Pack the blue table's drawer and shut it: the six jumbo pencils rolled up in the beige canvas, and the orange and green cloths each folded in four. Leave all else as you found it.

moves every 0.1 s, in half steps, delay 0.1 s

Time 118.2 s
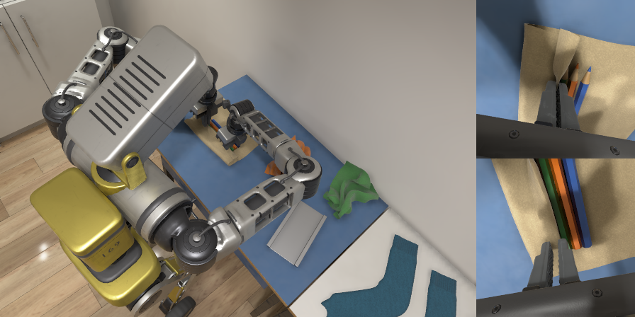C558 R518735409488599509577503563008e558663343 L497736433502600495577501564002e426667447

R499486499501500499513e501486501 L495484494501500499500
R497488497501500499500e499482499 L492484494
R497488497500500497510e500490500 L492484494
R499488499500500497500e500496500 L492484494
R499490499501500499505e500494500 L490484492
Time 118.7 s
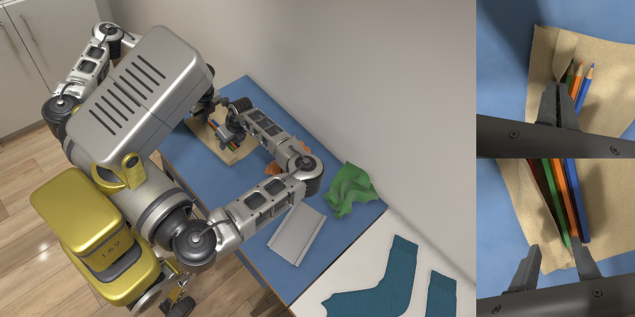C558 R517731409491599510577501563040e558660343 L495731431503600496577500564002e424663447

R499492499e500494500 L493488493
R499494499e500496500 L496492496
hold
hold
hold
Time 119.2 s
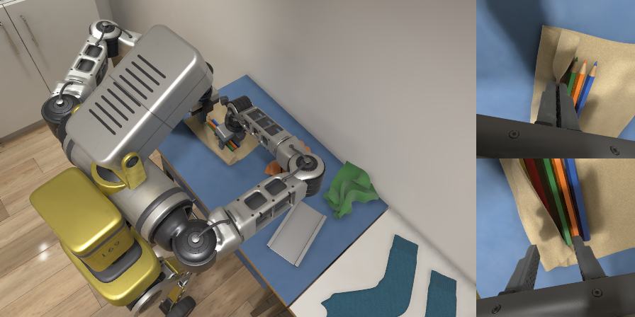C558 R517730408491599511577500563045e558659342 L494729430503600496577500564002e423662447

R498502504503500506497
R497506508505500512500
R492510512508502520492
R489510515509502527488
R492512515507500526500
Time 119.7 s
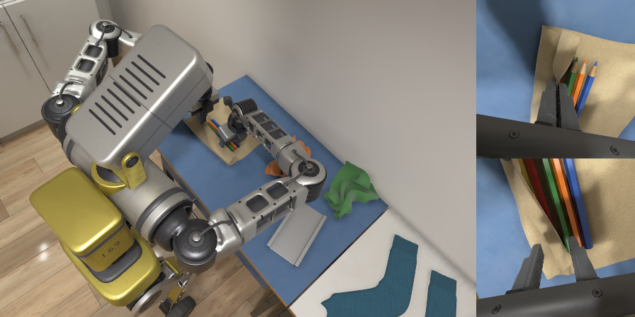C558 R515731411477596516577508563030e560664339 L494729430503600496577500564002e423662447

R495512513505500520500
R495512507504502510500
R499514501
R500516500500500500500
R500516500
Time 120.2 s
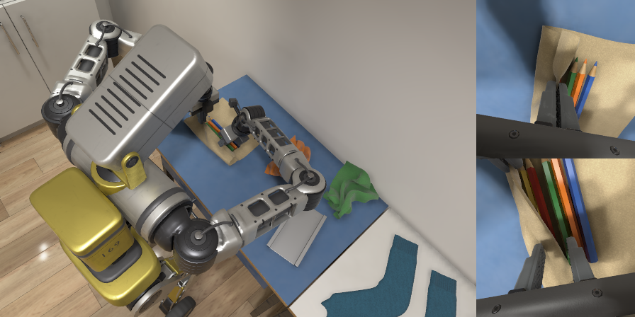C558 R515735413468593519577514563030e561669338 L494729430503600496577500564002e423662447

R500512500
R500506500
R500502500
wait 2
R500500500500500500495
hold
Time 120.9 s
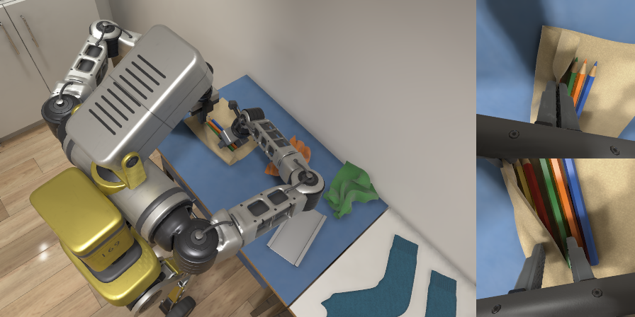C558 R515737413468593518577514563030e560670338 L494729430503600496577500564002e423662447

hold
hold
R500502500500500500495
hold
R499500499500500500495
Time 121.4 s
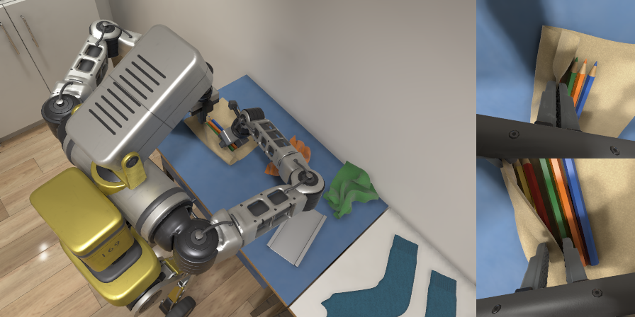C558 R515737413468593518577514563020e560670338 L494729430503600496577500564002e423662447

R499500499
R500500500500500500495
hold
R499500499500500500497
hold
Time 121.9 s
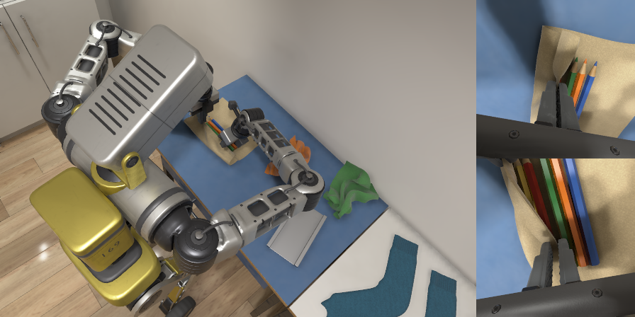C558 R514737413468593518577514563010e560670338 L494729430503600496577500564002e423662447

R500502500
hold
R500500500500500500495
R500500500
hold
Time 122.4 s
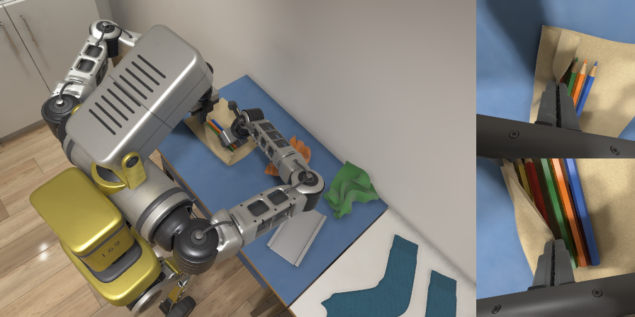C558 R514737412468593518577514563002e560670338 L494729430503600496577500564002e423662447

hold
hold
hold
R499498499499500499500
R499494496499500496500
R500488494498498491500
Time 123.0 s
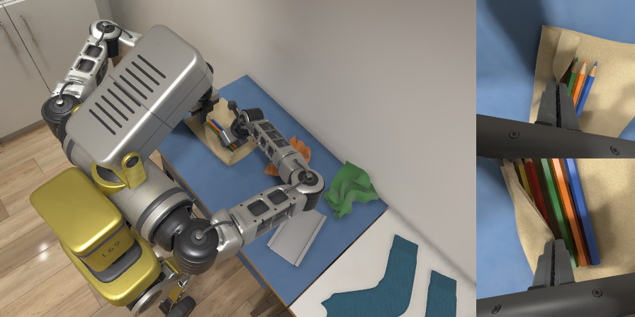C558 R514737412470594518577513563002e560669338 L494729430503600496577500564002e423662447

R500484494496498487500
R497484494496500487500
R497484494498500489500
R497484494499498490500
R495484494502498493500
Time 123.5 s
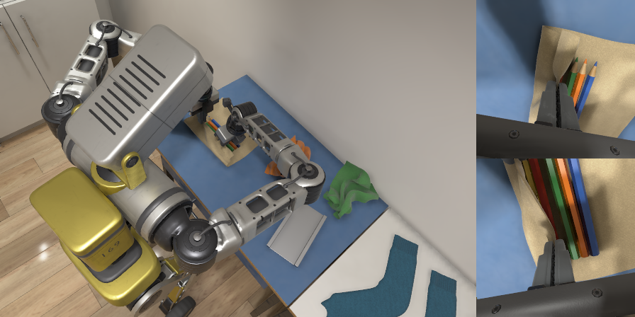C558 R514733411479597516577506563002e559665340 L494729430503600496577500564002e423662447

R493486493503500494500
R496486496505500493500
R494488497504500496500
R496492498
R500496500501500499500
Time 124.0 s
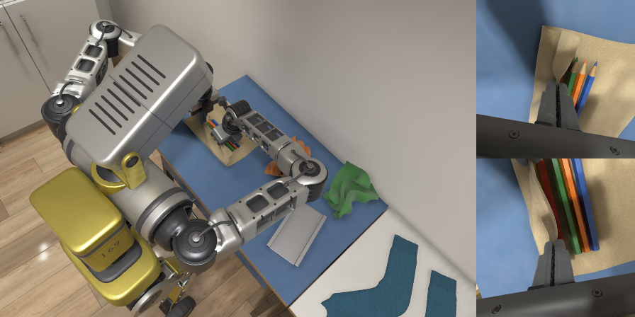C558 R512729409484597519577500564002e560661340 L494729430503600496577500564002e423662447

hold
hold
hold
R499496499 L499498499
R499494499 L499494499
R499490499 L499490499
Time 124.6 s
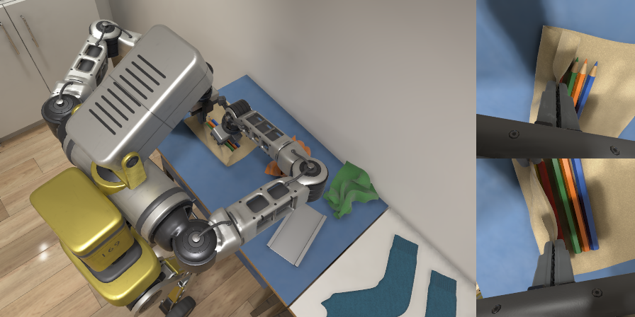C558 R512728409485597519577500564002e560660340 L494728429503600496577500564002e422662447

R499488499 L496488498
R500486500 L496486498
R500486500 L499484499
R501486501 L503486500
R503486503 L504486502
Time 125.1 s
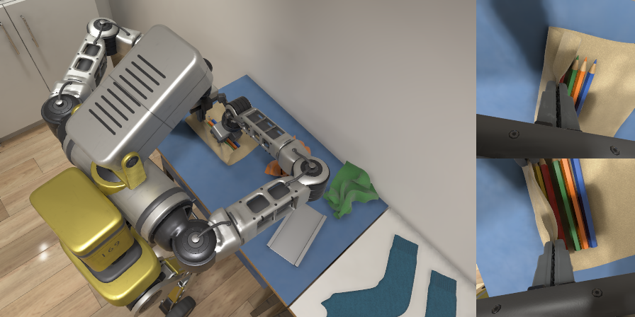C558 R512724409485597519577500564002e560658339 L493725429503600496577500564002e422661448

R504486504 L504486504
R506486503 L504486504
R507486505 L506486503
R505488506 L507488505
R505488506 L505488506
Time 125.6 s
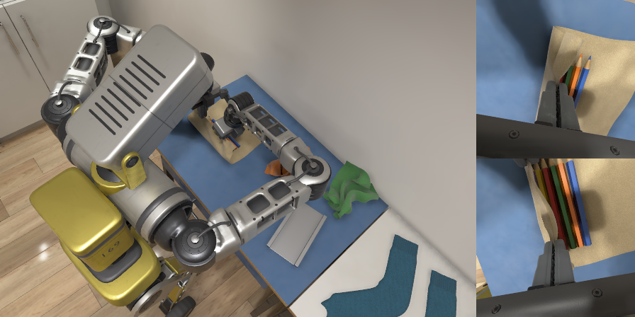C558 R514721410485597519577500564002e560657339 L495721430503600496577500564002e423659447

R505488506 L505488506
R507488505 L507488505
R507490505 L507488505
R507492505 L505492506
R503494503 L504494504
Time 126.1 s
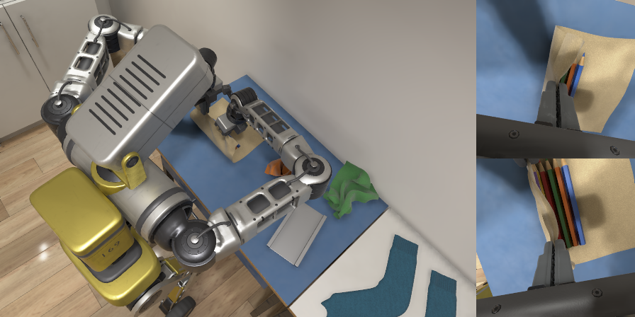C558 R515718411485597519577500564002e560656339 L496718432503600496577500564002e424658447

hold
hold
hold
R501500501
hold
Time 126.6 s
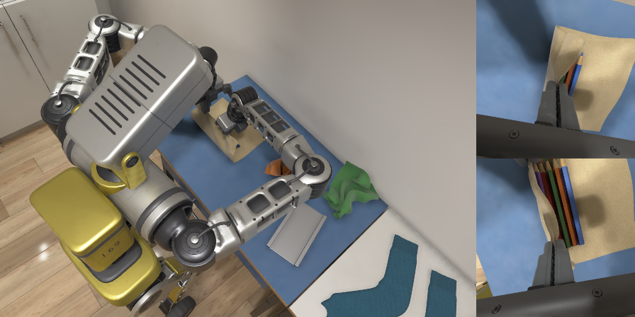C558 R515717412485597519577500564002e560655339 L497717432503600496577500564002e424658447

R500500500 L499502499
hold
hold
hold
hold
hold
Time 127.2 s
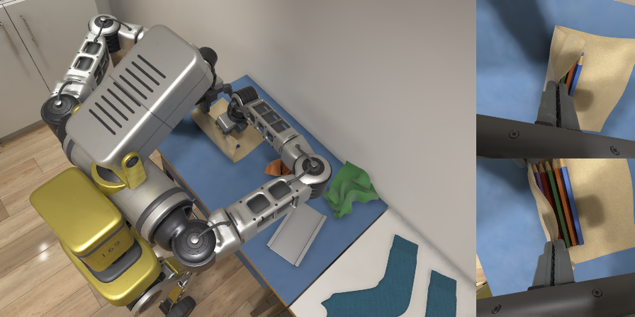C558 R516717412485597519577500564002e560655339 L496718432503600496577500564002e424658447

hold
hold
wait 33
L500498500
R501498501499500501500 L503496503
R504496504497500503500 L507496505497500503500
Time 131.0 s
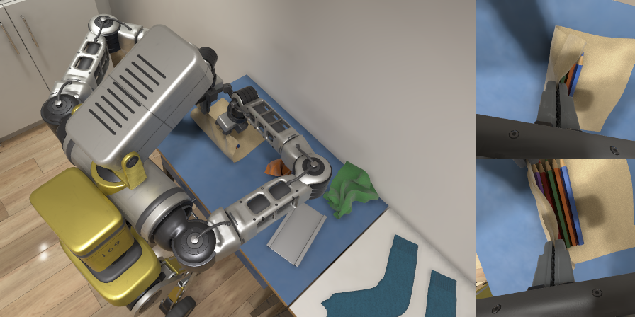C558 R516717412484597519577500564002e560655339 L497717432503600496577500564002e424658447

R510496508495500507500 L510498508496500504500
R514500509494500508500 L512500510495500507500
R515504511492500510500 L515502513494500508500
R514508512492500510500 L516506512492500510500
R514510512493500507500 L514508512494500508500
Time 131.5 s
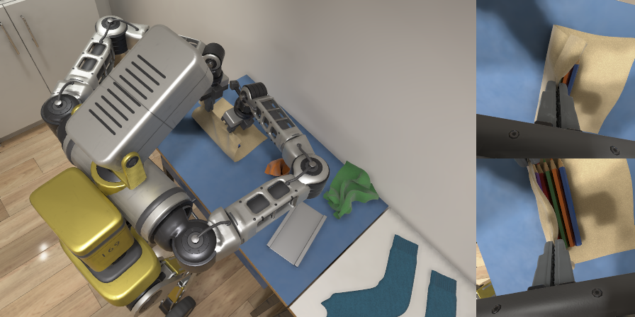C558 R519717414477596513577509563002e559657340 L500717435497600491577508564002e429658447

R514510512494500505500 L514510512494500508500
R512512510495500507500 L512512510494500508500
R514514509494500508500 L512514508493500507500
R511516509494500508500 L511516509494500505500
R508518509494500505500 L511516509495500507500
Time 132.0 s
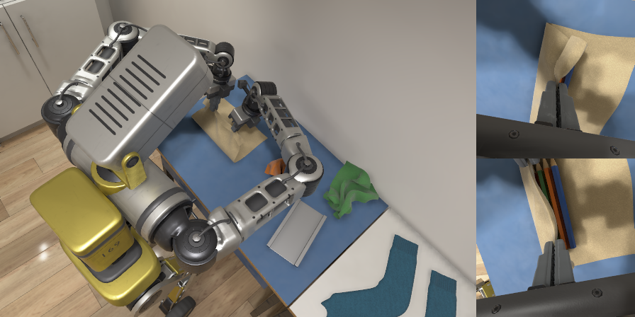C558 R523721417470595507576519562002e557662344 L504721438489598484576518562002e438661444

R510516508494500505500 L510518508495500507500
R511516509495500507500 L510518508495500507500
R508518509495500507500 L510518508495500507500
R507520505494500505500 L508518506495500507500
R507520505496500504500 L505520506494500505500
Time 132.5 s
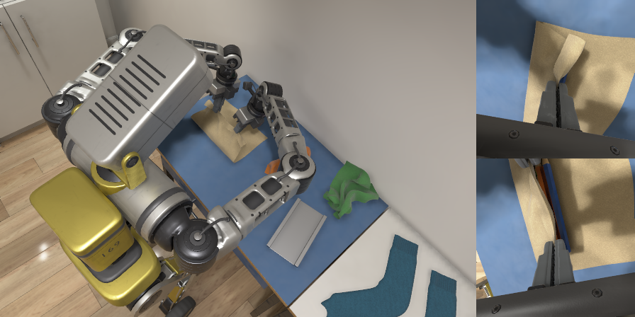C558 R525725419465594503575526561002e554666347 L506725440483597480575526562002e443663442

R507520505497500506500 L505520506496500504500
R504520504497500506500 L505520506497500506500
R504522504496500504500 L506522503497500506500
R504522504496500504500 L504522502496500504500
R501522501495500507500 L503522503496500504500
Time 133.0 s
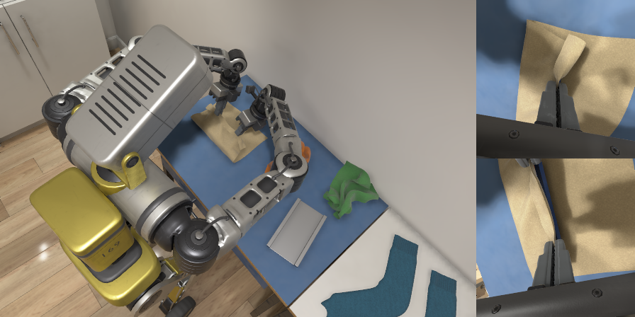C558 R526732421460592499573533560002e550671350 L508732441478595475573532560002e450668439

R500522500495500507500 L501522501495500507500
R501520499496502504500 L499522499495500507500
R497522497496500504500 L497522497497500506500
R497522497496500504500 L496522498497500506500
R499516499496500504500 L497518500496500504500
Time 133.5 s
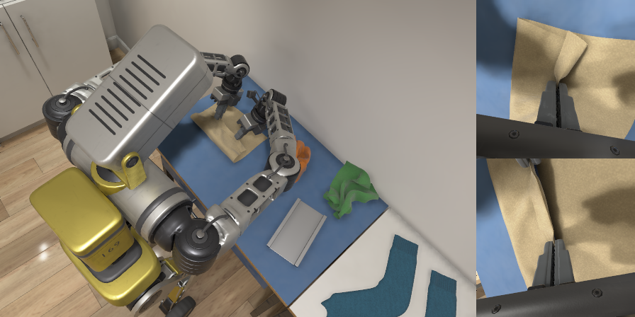C558 R526738420456589495571539558002e547675352 L507738441473592472571539559002e455672436

R499510499 L499512499497500503500
R497506500499500501500
hold
L500502500
hold
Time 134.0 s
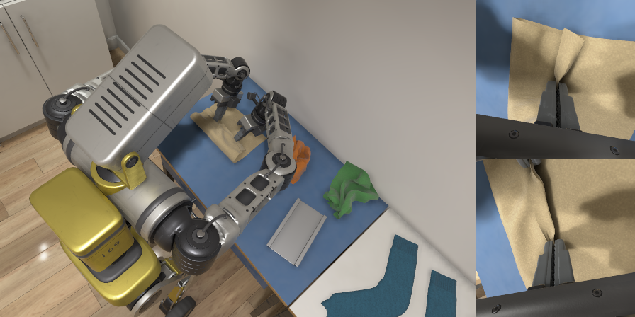C558 R526739420454589493571541558002e546676353 L507739441472591471571540558002e456673435

hold
hold
hold
hold
hold
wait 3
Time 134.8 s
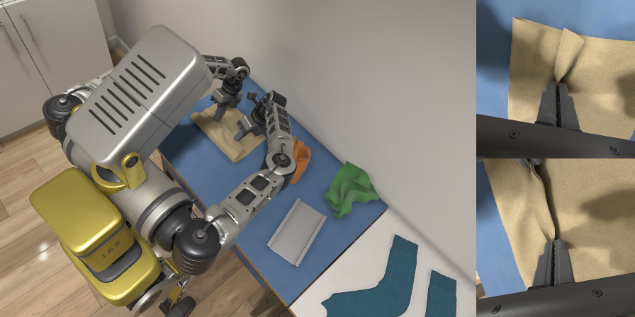C558 R526739420454589493571541558002e546676353 L507739441472591471571540558002e456673435

hold
hold
R500502500501500499510 L500500500500500500510
R500500500503500497516 L501498501501500499516
R501494501506500495500 L501492501503500494500
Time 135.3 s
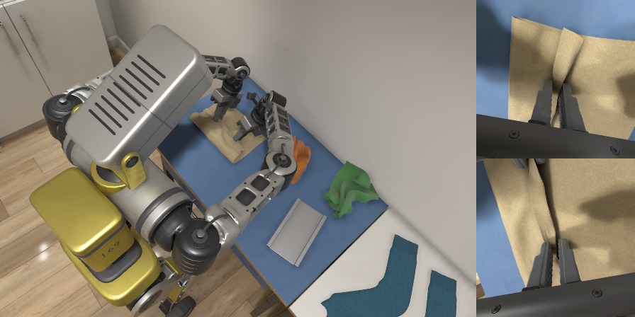C558 R526739420455589494571540558018e546676353 L507739441472592471571540558018e455673435

R501486501506500492507 L501486501506500492506
R499482499508500490500 L500482500509500489500
R497478497510500488509 L497478497510500488509
R496478496512500486500 L496478496512500486500
R496482493509500486515e521472484 L493482495510500488515
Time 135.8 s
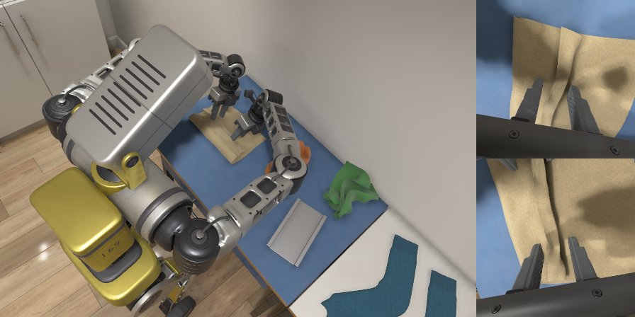C558 R525734420465594502574527561034e553671348 L507734440482596480574527561033e446668441

R496488490506500486500 L490488492508500488500
R494492487505500487515 L490494492508500488515
R492496485503500486500 L489496491509500489500
R494496487503500486515 L489496491508500490515
R492498485503498486500 L489496491508500490500
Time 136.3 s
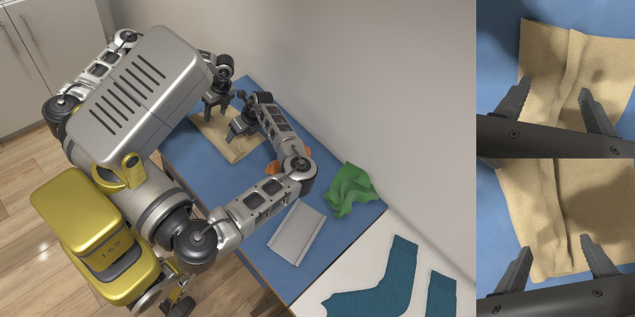C558 R524732416478597507577513562079e556665345 L504732438493599488577513563078e437665445

R492496485505498487515 L488498490509500489515
R491496484505500487500 L488498490509500489500
R492496485503500486506 L489496491508500490507
R495498488503500489500 L490496492505500493500
R496500493502498493500 L493498495504500496500
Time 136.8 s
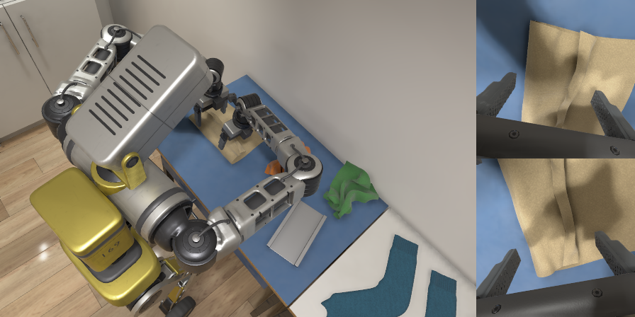C558 R522731412490599511578501563100e557660343 L501731435502600495577501563100e429664446

hold
hold
R500500500
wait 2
R499502499 L499502499
R496504496 L496506496
R495506494 L493508495
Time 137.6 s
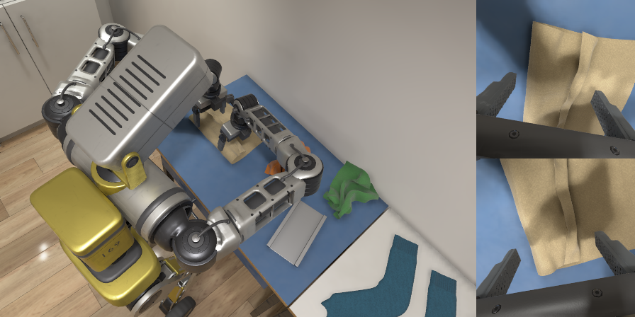C558 R521731412491599511577500564100e557660343 L500731435503600496577500563100e428664447

R493508495 L493508495
R493508495 L493508495e496494501
R492508494 L493508495
R495506494 L495506494
R495506494 L495508494
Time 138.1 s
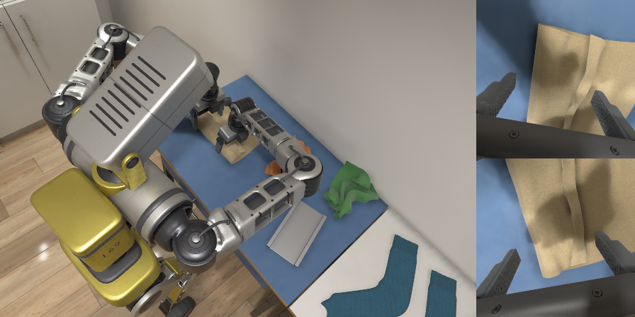C558 R519733410491599511577500564100e558661343 L499733434503600496577500563100e427664447

R495508494 L493508495
R493508495 L494508497
R493508495e499494501 L496508496
R494508497e498496504 L496508496
R497508497 L499508499
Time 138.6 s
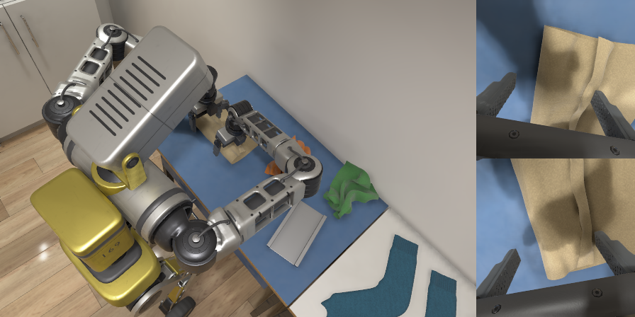C558 R518735409491599511577500564100e557661343 L497736432503600496577500563100e426665447

R499512499 L500510500
R501510501 L501510501
R501508501 L501510501
R501508501 L501508501
R503508503500500500497 L503508503500500500497
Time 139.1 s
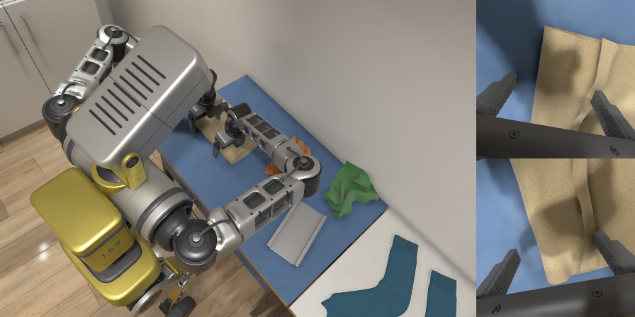C558 R518738409491599511577500564100e557662343 L497738432503600496577500563100e427666447

R503508503 L503508503
R503508503 L503506503
R504508502 L503506503
R504506502 L504506502
R501504501 L503506500
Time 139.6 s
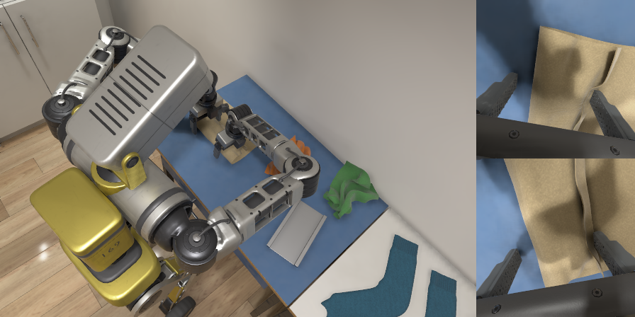C558 R518740410491599511577500564097e557664344 L498740433503600496577500563097e428667447

R501502501
R500502500
hold
R500500500
hold
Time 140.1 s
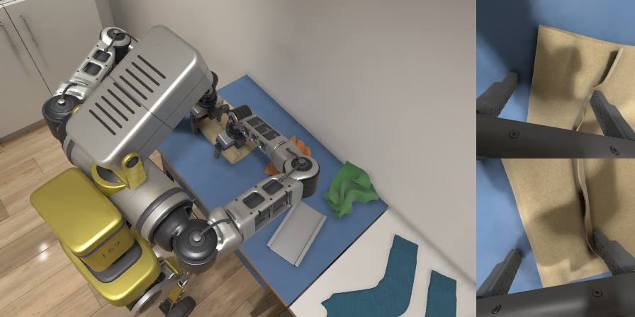C558 R519741410491599511577500564097e557664344 L498741433503600496577500563097e428667447

R501500501500500500497 L501500501500500500497
R501500501 L503500503
R503500503500500500497 L503500503500500500497
R504500504 L503500503500500500497
R506500503500500500497 L506500503500500500497
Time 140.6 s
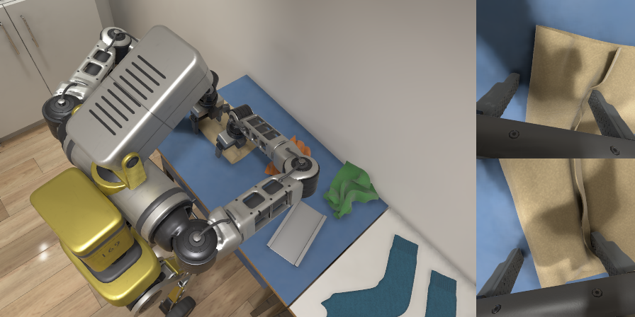C558 R519741410491599511577500564091e557664344 L499741434503600496577500563091e428667446

R504500502 L506500503500500500497
R506500503500502500497 L504500504500500500497
R504500504 L504500504499500499497
R504500504500500500497 L504500502499500499497
R503500503 L503500503500500500497
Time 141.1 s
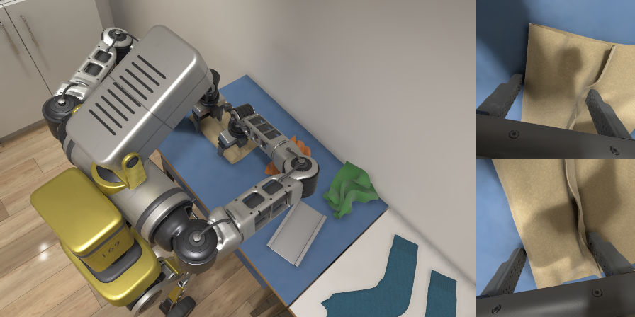C558 R520741411491599511578500563081e557664344 L500741435504600496577500563084e429667446

R503500503500500500497 L506500503500500500497
R506500503 L506500503500500500497
R506500503500500500497 L504500504500500500497
R506500503 L504500504500500500497
R503500503500500500497 L503500503500500500497
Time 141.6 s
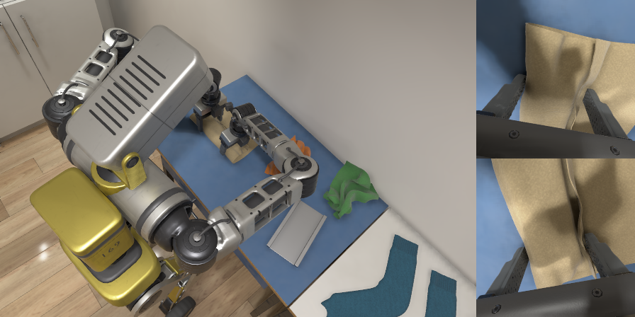C558 R522741412491599511577500563076e557665344 L501741436503600496577500563076e430668446

R501500501 L501500501500500500497
R500500500500500500497 L500500500500500500497
L500500500500500500497
R500500500500500500497 L500500500500500500497
L500500500500500500497
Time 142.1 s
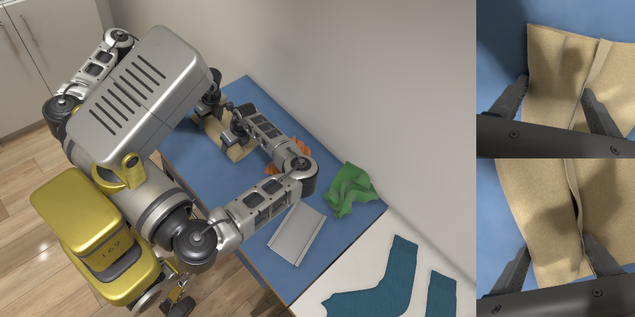C558 R522741412491599511577500563067e556665344 L502741436503600496577500563069e430668446

R500500500500500500497 L500500500500500500497
hold
R500500500500500500497 L500500500500500500497
hold
L500500500500500500497
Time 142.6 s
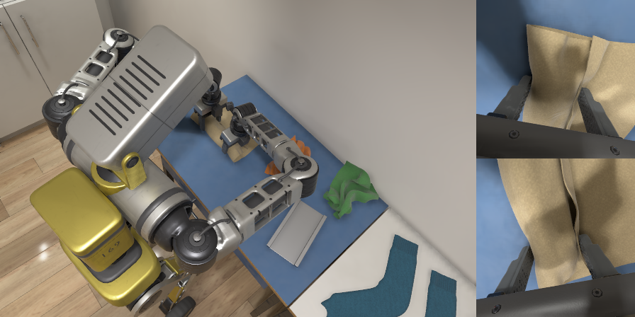C558 R522741412491599511577500563061e556665344 L502741436503600496577500563063e430668446

hold
hold
hold
R501500501500500500497 L501500501
L503500503500500500497
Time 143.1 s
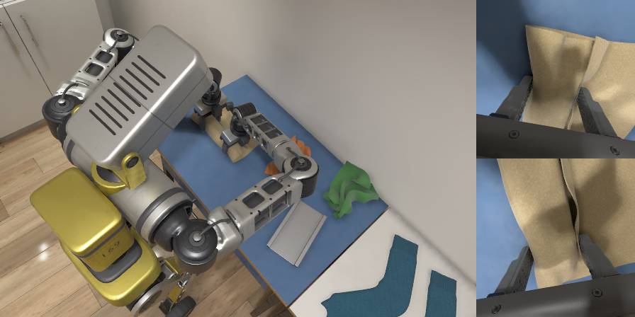C558 R522741413491599511578500563060e556665344 L502741436503600496577500564060e430668446

R503502503500500500497
R503502503500500500497 L503500503500500500497
R503500503500500500497
R503500503500500500497 L504502502500500500497
R504500502500500500497
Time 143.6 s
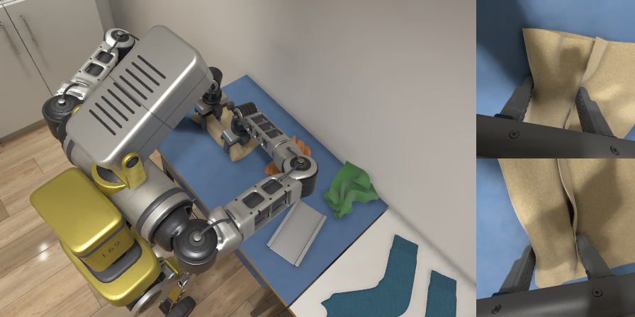C558 R523741413491599511577500563053e556665344 L502741437503600496577500564052e431668446

R503500500500500500497 L501500501500500500497
R503500503 L503500503
R503500503500500500497 L503500503500500500497
hold
hold
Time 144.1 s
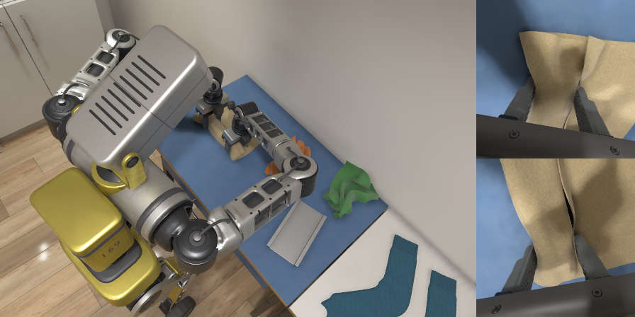C558 R523741414490599511577501563050e556665344 L503741437503600496577500564049e431668446

hold
hold
hold
hold
hold
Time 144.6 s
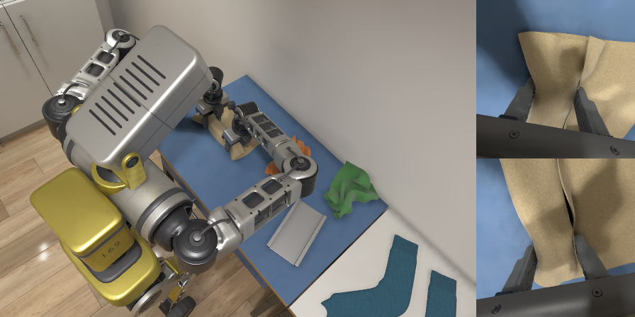C558 R523741414490599511577501563049e556665344 L503741437504600496577500564049e431668446

hold
hold
R501500501500500497497
hold
R500500500500500500500
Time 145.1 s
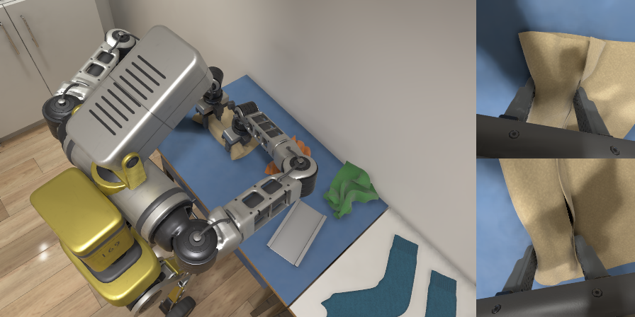C558 R523741414491599511577500564049e556665345 L503741437504600496577500564048e431668446

hold
hold
hold
hold
hold
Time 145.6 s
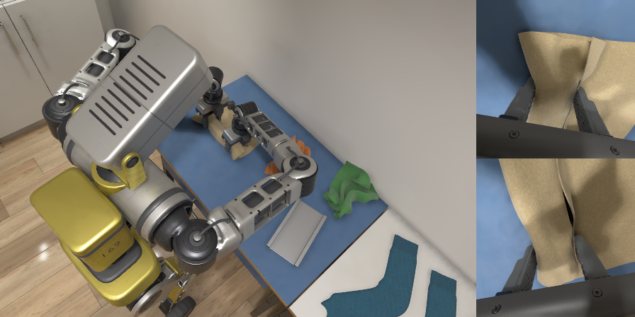C558 R523741414491599511577500564049e556665345 L503741437504600496577500564048e431668446

hold
hold
hold
hold
hold
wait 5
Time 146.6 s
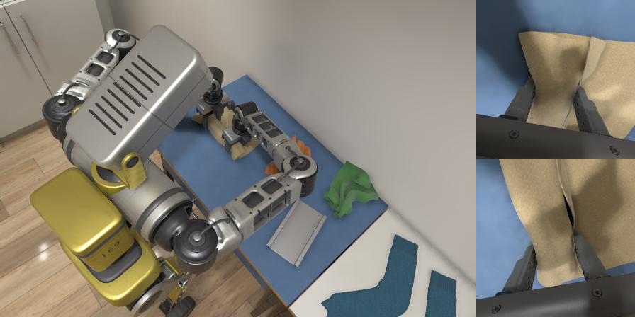C558 R523741414491599511577500564049e556665345 L503741437503600496577500564048e431668446

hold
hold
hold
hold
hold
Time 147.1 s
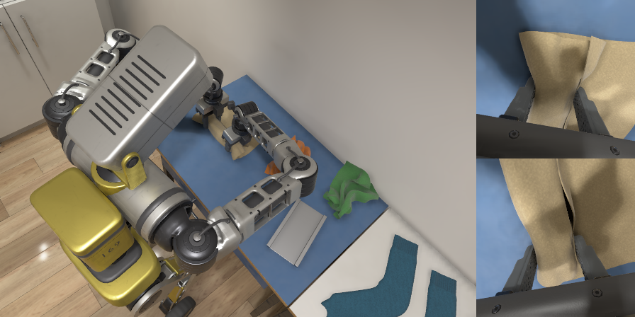C558 R523741414491599511577500564049e556665345 L503741437504600496577500564048e431668446

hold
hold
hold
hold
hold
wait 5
